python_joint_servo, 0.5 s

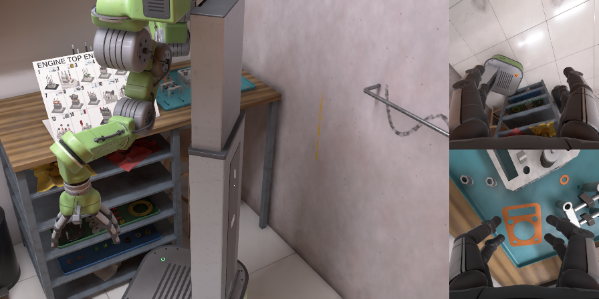R joints 62 25 31 41 37 -121 -133, 318 -677 853, -7 -3 -100, -37 93 0, 74, tips 19 -45 147, 18 45 146, -18 45 147, -18 -45 146. L joints 87 -59 90 79 126 141 -120, 96 468 924, 0 0 -100, 93 37 0, 126, tips 18 74 147, 18 -74 147, -18 -74 147, -18 74 147. Torso joints 734. Base. Camera -445 1278 1782, 20 -82 -54, -97 -25 2
right.servo_j([1.075, 0.432, 0.542, 0.718, 0.642, -2.106, -2.314])
right.gripper.move(0.074)
right.move_thumb(0.019, -0.045, 0.147)
right.move_index(0.018, 0.045, 0.146)
right.move_middle(-0.018, 0.045, 0.147)
right.move_ring(-0.018, -0.045, 0.146)
left.servo_j([1.518, -1.037, 1.572, 1.372, 2.192, 2.458, -2.089])
left.gripper.move(0.126)
left.move_thumb(0.018, 0.074, 0.147)
left.move_index(0.018, -0.074, 0.147)
left.move_middle(-0.018, -0.074, 0.147)
left.move_ring(-0.018, 0.074, 0.147)
torso.move(0.734)
base.move(0.000, 0.000, 0.000)

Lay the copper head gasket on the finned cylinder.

right.servo_j([1.072, 0.450, 0.490, 0.718, 0.595, -2.044, -2.415])
right.gripper.move(0.075)
right.move_middle(-0.018, 0.046, 0.147)
